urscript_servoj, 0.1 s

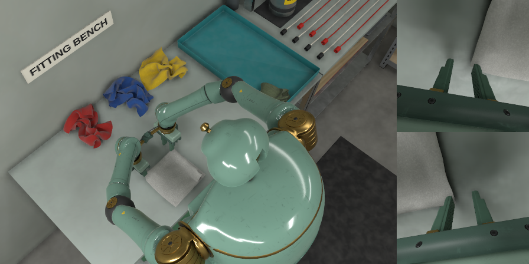R joints 74 15 -110 59 109 -64 -27, 514 -82 793, -6 9 -99, 100 1 -6, 32. L joints 61 7 -84 53 91 -84 -18, 513 74 790, -6 -9 -99, -100 0 7, 32. Torso joints 394. Base. Camera -127 427 2330, 34 -36 -87, -73 -69 1
servoj([1.2836, 0.2580, -1.9268, 1.0352, 1.9079, -1.1204, -0.4769]) # right
rq_move(181) # right
servoj([1.0688, 0.1193, -1.4635, 0.9165, 1.5872, -1.4692, -0.3225]) # left
rq_move(180) # left
set_torso([0.394])
set_base([0.000, 0.000, 0.0000])

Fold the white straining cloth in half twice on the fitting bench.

servoj([1.2819, 0.2555, -1.9246, 1.0270, 1.9097, -1.1222, -0.4828]) # right
set_base([0.000, 0.000, 0.0002])
